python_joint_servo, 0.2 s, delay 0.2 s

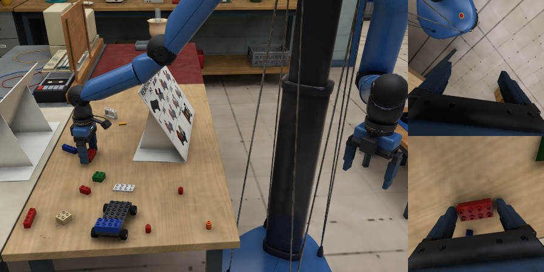R joints 63 31 37 0 -68 6, 303 -660 18, 0 0 -100, 94 35 0, 80. L joints 7 -21 133 0 -112 -29, 293 240 199, 0 0 -100, 39 92 0, 94. Torso joints 845. Base. Camera 1166 195 737, -79 -37 -49, -42 91 1
right.servo_j([1.106, 0.536, 0.647, 0.002, -1.182, 0.105])
right.gripper.move(0.080)
left.servo_j([0.114, -0.361, 2.320, 0.002, -1.963, -0.513])
left.gripper.move(0.094)
torso.move(0.845)
base.move(0.000, 0.000, 0.000)

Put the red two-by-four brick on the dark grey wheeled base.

right.servo_j([1.106, 0.534, 0.652, 0.002, -1.185, 0.104])
right.gripper.move(0.023)
